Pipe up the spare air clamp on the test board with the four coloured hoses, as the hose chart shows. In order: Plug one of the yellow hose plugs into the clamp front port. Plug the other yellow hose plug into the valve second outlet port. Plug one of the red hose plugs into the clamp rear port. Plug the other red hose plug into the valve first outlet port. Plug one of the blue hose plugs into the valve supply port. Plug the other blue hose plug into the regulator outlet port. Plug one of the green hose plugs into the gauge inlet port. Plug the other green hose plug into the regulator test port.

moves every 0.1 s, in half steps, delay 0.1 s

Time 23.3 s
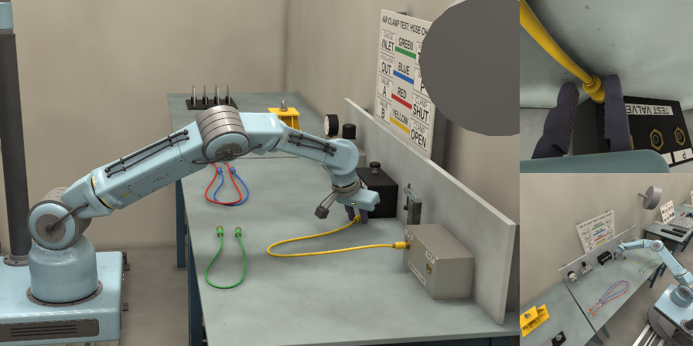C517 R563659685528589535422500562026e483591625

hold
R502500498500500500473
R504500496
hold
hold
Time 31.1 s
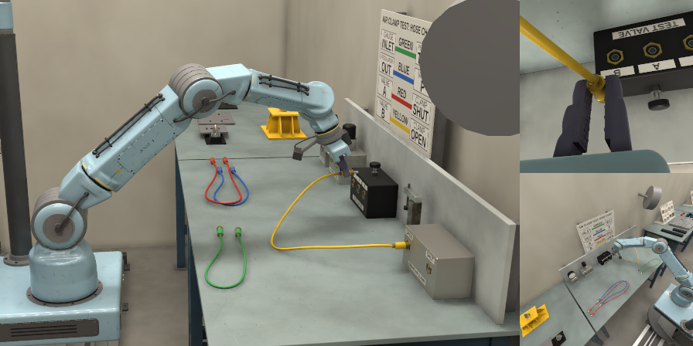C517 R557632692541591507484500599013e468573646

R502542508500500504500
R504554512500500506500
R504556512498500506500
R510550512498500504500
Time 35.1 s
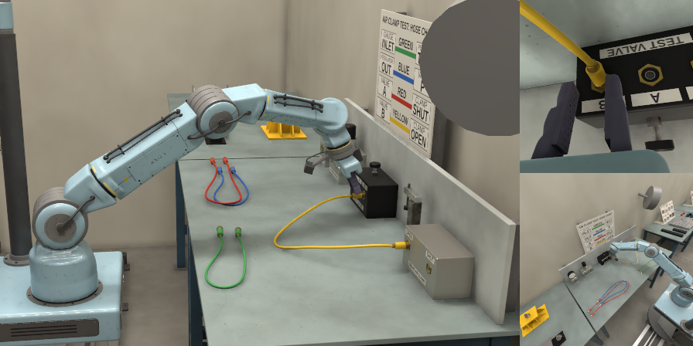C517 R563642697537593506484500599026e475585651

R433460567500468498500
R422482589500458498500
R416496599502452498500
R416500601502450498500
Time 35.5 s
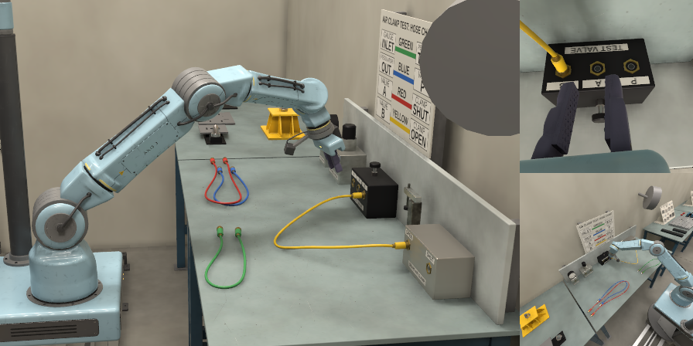C517 R549633710536592514462500592026e468575652

R414504605502450498500
R412504610504450498500
R412502606504450498500e496504522
R412502606504448498500
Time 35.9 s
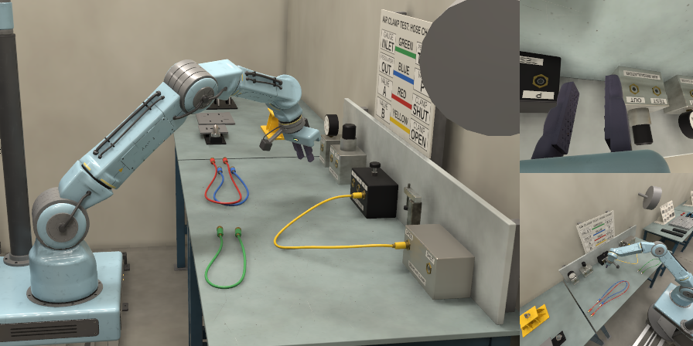C517 R530633733529591529430500571026e463572657

R412504606504450498500
R410504606504450498500
R412502604504450500500
R412504604504450500500
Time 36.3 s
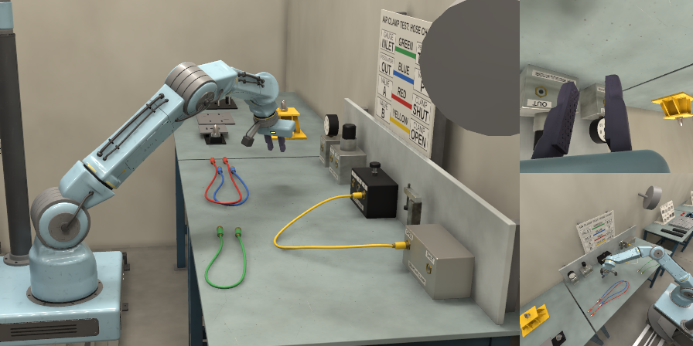C517 R507634759516590541406500535026e463577667

R408504608504448500500
R410508604504450500500
R416522597504452500500
R427534583504460500500
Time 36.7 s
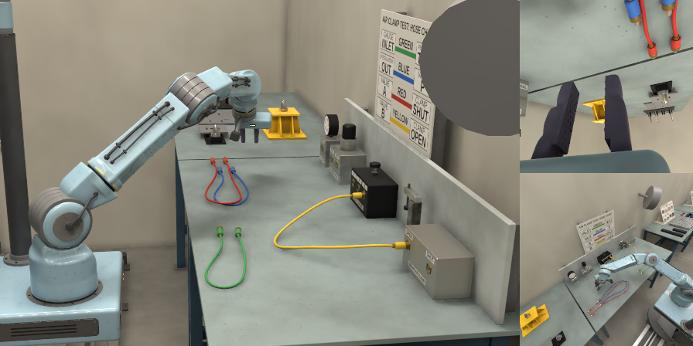C517 R489634779500589546400500501026e461585679

R447540559502470500500
R469536535500482500500
R486522514
hold
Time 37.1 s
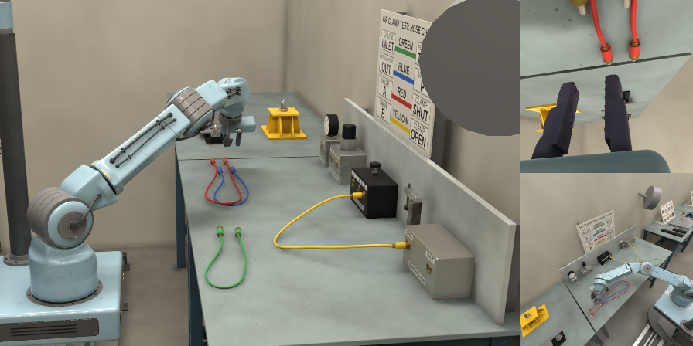C517 R477642793489588546403500477026e459595691

R502500500502500500500
hold
hold
R494516520500504500500
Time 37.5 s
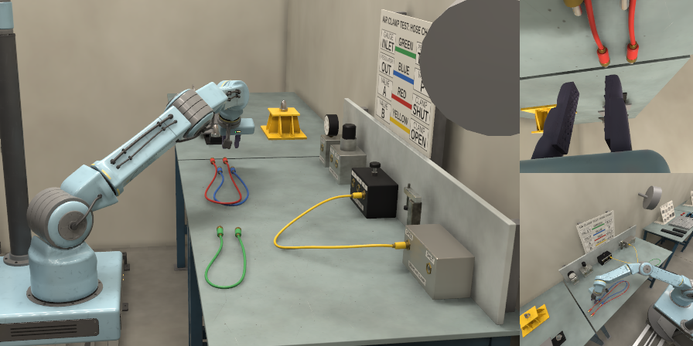C517 R477643794489588547403500477026e459596691

R489534540500510500500
R485544550500510500500
R487540546500510500500
R491540536
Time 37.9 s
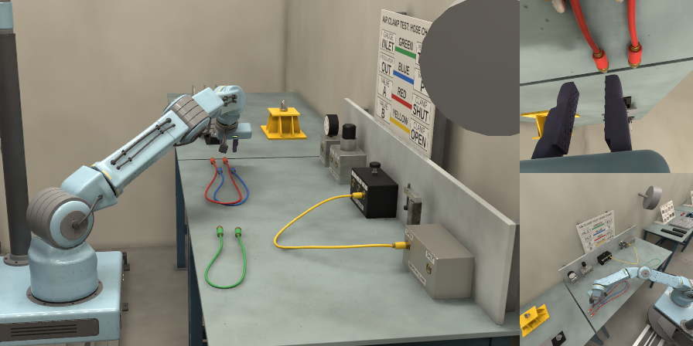C517 R475650802492588547402500483026e454604701

R494536522
R500530512
R498526512
R498516506
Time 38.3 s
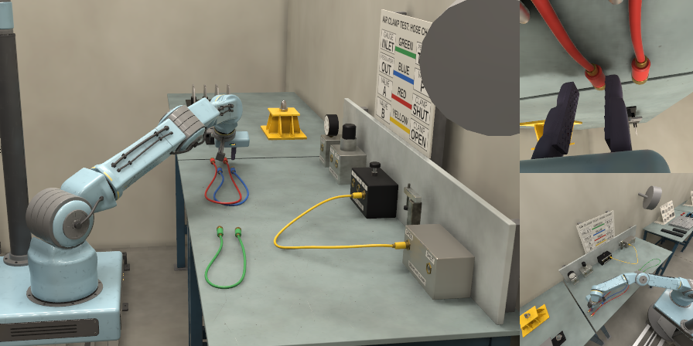C517 R474657806492588547401500484026e453609704

hold
hold
hold
R502500502500502500473
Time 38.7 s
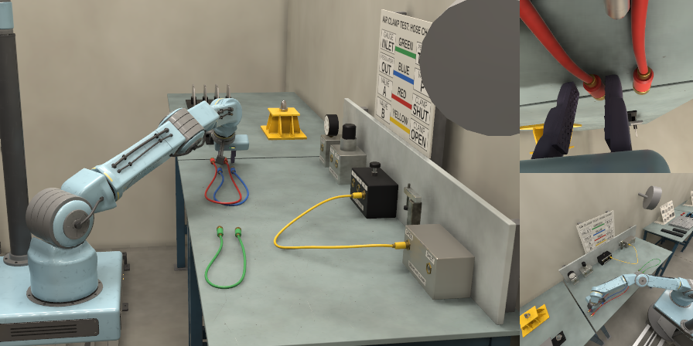C517 R473659807492588547401500484026e453611705

R504500502
hold
R502500500
hold
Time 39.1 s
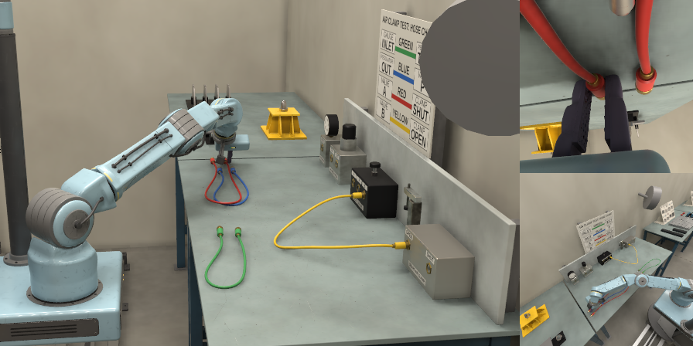C517 R474659807493588547401500485014e452611705

hold
hold
hold
R506472486500502500500e512480480
R511444470500504500500
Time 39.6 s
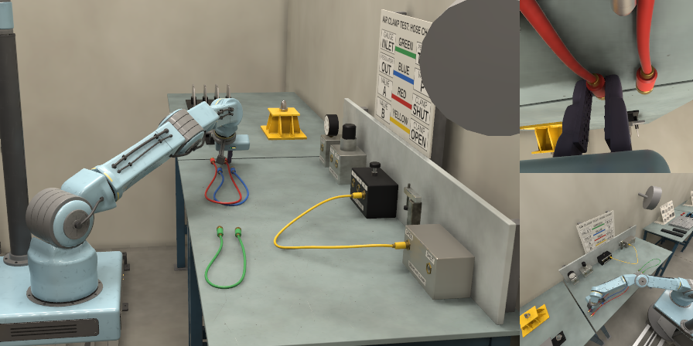C517 R474659807493588547401500485013e452611705

R519424456500508500500
R519424452500508500500
R523422446500510500500
R527426440500512500500
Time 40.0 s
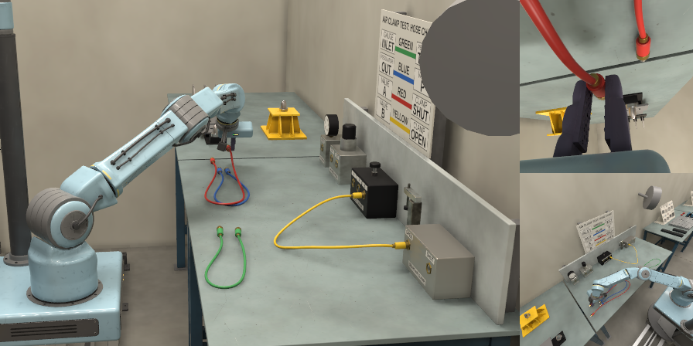C517 R477645799495588548400500490013e456599696

R529430433500514500500
R533432429498516500500
R537434423498516500500
R539438419500518502500
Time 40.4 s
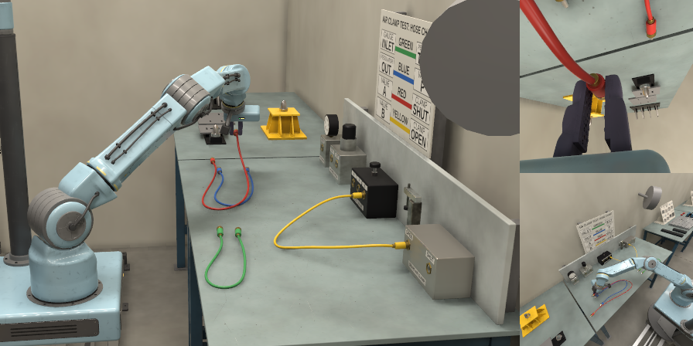C517 R484629785501588548400500501013e458584682

R539440415500520502500e503448426
R541440413498520500500
R540442411498518500500
R542440409500520500500
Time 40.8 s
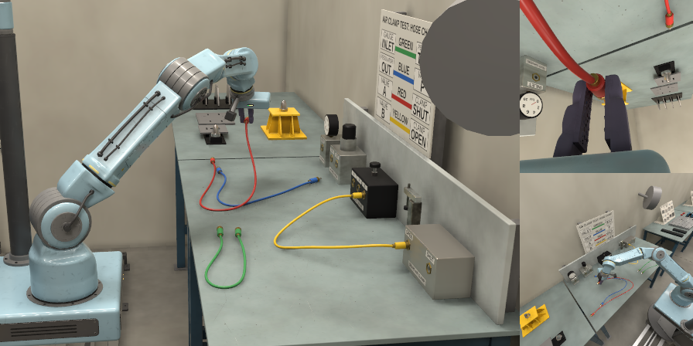C517 R493616766507588547401500515013e458572667

R542442409500520500500
R542444411498520500500
R542440409498522500500
R542442409500520500500
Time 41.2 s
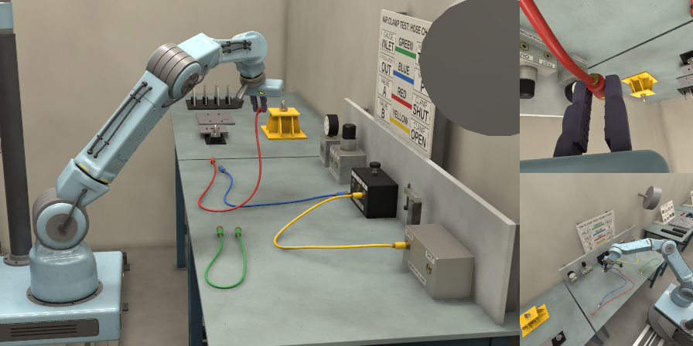C517 R502603746515588545405500530013e454562652

R542442409500520500500
R542444411500520502500
R540442411498520500500e489486462
R542442409498522500500
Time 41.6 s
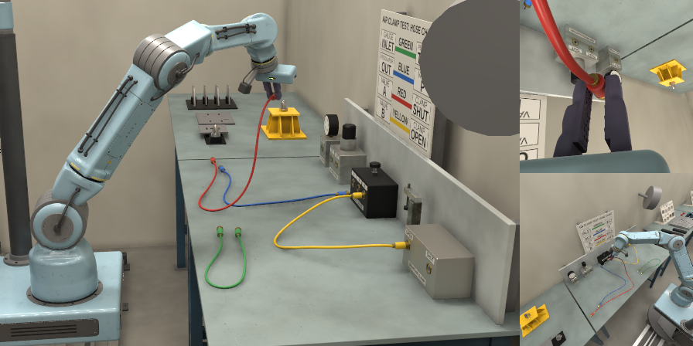C517 R511590726521588543411500545013e449556642

R540442411500520500500
R540442411500520500500
R540444411500520500500
R542446409498520500500
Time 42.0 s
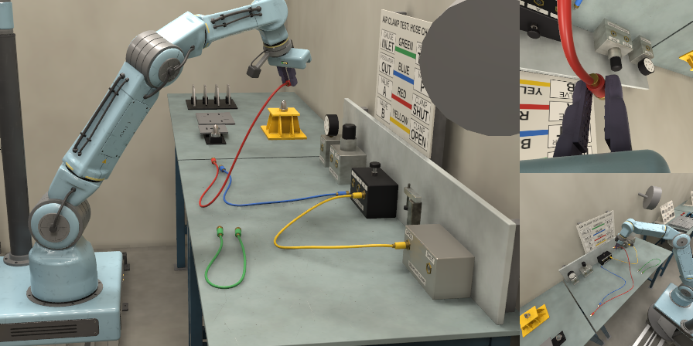C517 R521577706528588538419500559013e447554635

R544450405498522500500
R544458403500522502500
R546474397500522502500
R546492395498520500500
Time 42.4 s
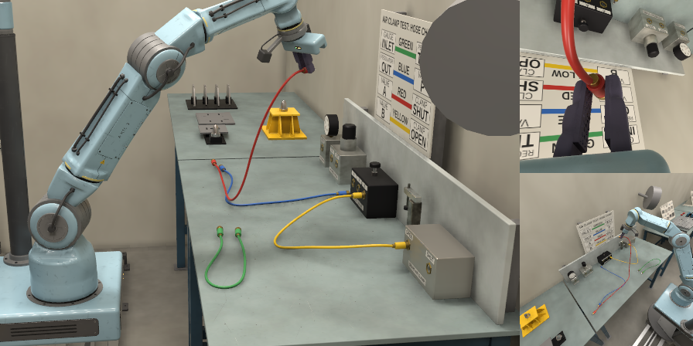C517 R530566686533588533430500571013e449555632

R544508395498520500500
R542526399500520500500
R542544401500518500500e503504446
R536556405500516500500
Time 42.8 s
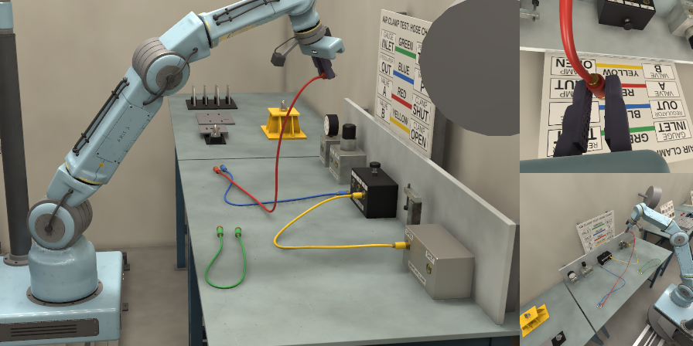C517 R541567663538589527442500581013e451557625

R534564411500514500500
R533566415500514500500
R535570415498514500500
R535570415498514500500
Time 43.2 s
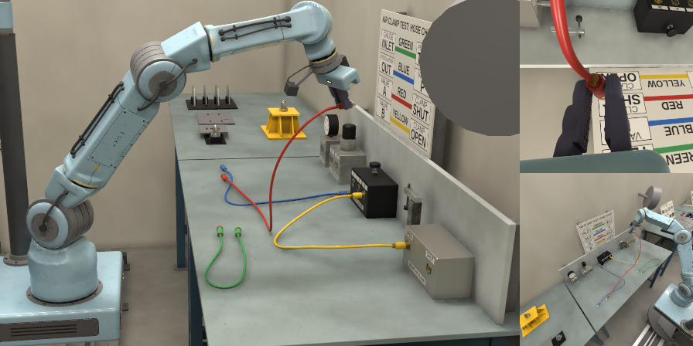C517 R549581643540589523451499587013e452558614

R533570415500514500500
R533570413500514500500
R533570415500514500500
R535570415500514500500
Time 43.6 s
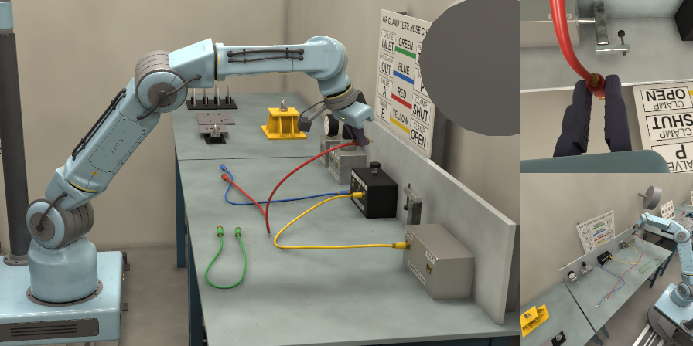C517 R556596624542589518461500592013e454561606

R533570415500514500500
R533568415498514500500e527540460
R533570415498514500500
R535570413500514500500
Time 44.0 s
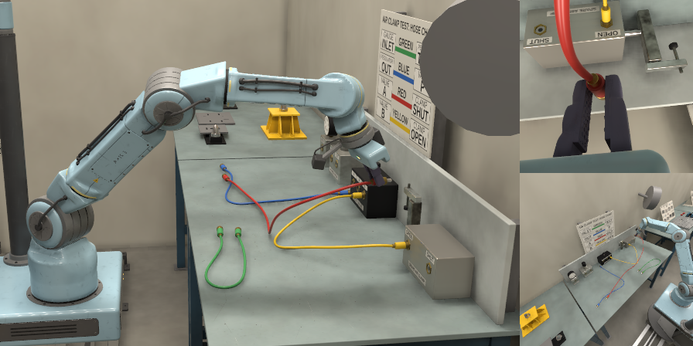C517 R564612606544589514471500596013e460569597

R533568417500514500500
R533568419500514500500
R527556434500510500500
R517536454498506500500
